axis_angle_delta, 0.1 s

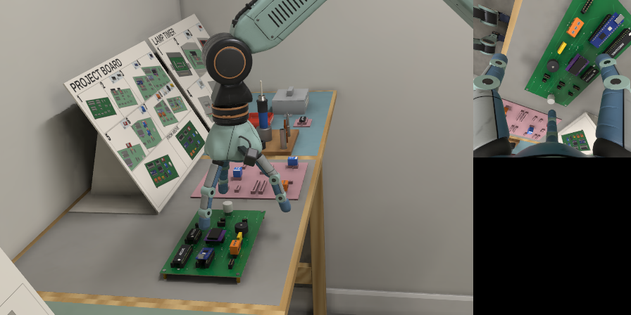R 515 125 915, 1 1 -100, 99 -10 1, 142, tips 0 -83 147, 70 40 147, -70 40 147. Camera 397 1049 1354, 11 -93 -36, -99 -9 -8

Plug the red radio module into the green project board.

position: 0.1 -0.4 0.0; rotation: 0.00 0.00 1.00 1.8; thumb: 0.0 0.4 0.0; index: -0.3 -0.2 0.0; middle: 0.3 -0.2 0.0
